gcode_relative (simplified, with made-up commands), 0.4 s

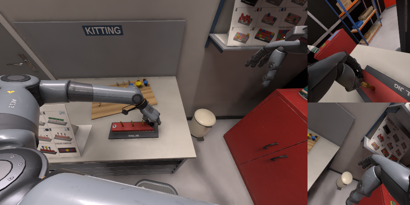R 521 -295 1266, 0 0 -100, 100 0 0, 96, tips 17 -13 122, 29 106 123, 6 107 125, -18 107 121. L 436 82 926, -1 1 -100, 24 97 1, 18, tips 17 -30 123, 25 -63 124, 6 -65 124, -13 -41 61. Base. Head 10 50. Camera 126 13 1500, 63 11 -77, 17 -98 0

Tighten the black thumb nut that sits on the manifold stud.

T2 G91 G1 X0.8 Y0.8 Z0.3 A-0.6 B-0.1 C-44.8 S3.4
T2 M100 (thumb) -0.9 7.2 2.6
T2 M100 (index) -0.1 -3.7 1.8
T2 M100 (middle) 0.0 -2.9 1.7
T2 M100 (ring) -0.1 -1.1 -2.7
